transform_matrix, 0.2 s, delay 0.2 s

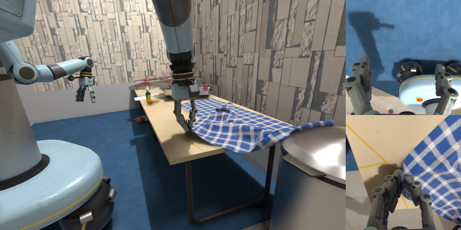R 309 -483 365, 3 -2 -100, 69 -73 4, 3. L 465 241 360, -24 0 -97, 0 -100 0, 104. Camera -158 -704 582, 82 47 -32, 48 -88 -7
right matrix: 0.727 0.686 0.029 0.309 0.687 -0.727 -0.021 -0.483 0.006 0.035 -0.999 0.365; gripper: 0.003
left matrix: 0.971 0.000 -0.239 0.465 0.000 -1.000 -0.001 0.241 -0.239 0.001 -0.971 0.360; gripper: 0.104

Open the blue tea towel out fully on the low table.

right matrix: 0.727 0.686 0.027 0.309 0.686 -0.727 -0.019 -0.483 0.007 0.032 -0.999 0.368; gripper: 0.000
left matrix: 0.971 0.000 -0.240 0.465 0.000 -1.000 -0.001 0.241 -0.240 0.001 -0.971 0.359
